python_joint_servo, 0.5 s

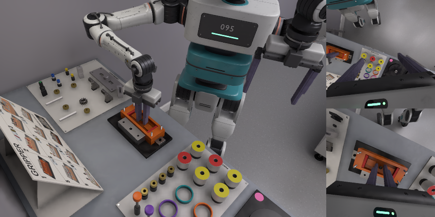R joints 78 54 -84 115 82 -89 75, 408 -227 905, -1 0 -100, 25 97 0, 20. L joints 135 37 -107 99 -54 96 -121, 407 167 1174, 0 0 -100, 0 100 0, 128. Torso joints 386. Base. Camera 1012 -13 1613, -69 -15 -71, -29 95 8
right.servo_j([1.359, 0.940, -1.469, 2.003, 1.435, -1.560, 1.312])
right.gripper.move(0.020)
left.servo_j([2.348, 0.645, -1.861, 1.724, -0.942, 1.683, -2.119])
left.gripper.move(0.128)
torso.move(0.386)
base.move(0.000, 0.000, 0.000)

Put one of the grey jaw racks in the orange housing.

right.servo_j([1.401, 0.973, -1.433, 2.029, 1.490, -1.612, 1.246])
left.servo_j([2.348, 0.644, -1.861, 1.724, -0.942, 1.683, -2.118])
